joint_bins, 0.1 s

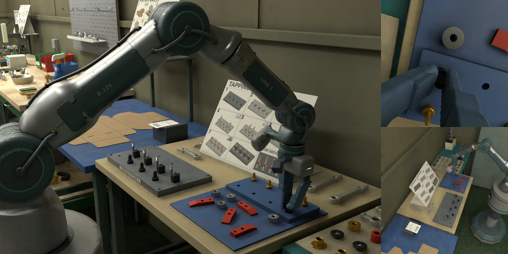R joints 15 50 82 4 48 -12, 655 -154 35, 0 5 -100, 10 99 5, 11. Torso joints 225. Base. Camera -197 -820 560, 60 75 -28, 78 -63 -3

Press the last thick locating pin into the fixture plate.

128 125 128 128 130 129 0 128 128 128 128
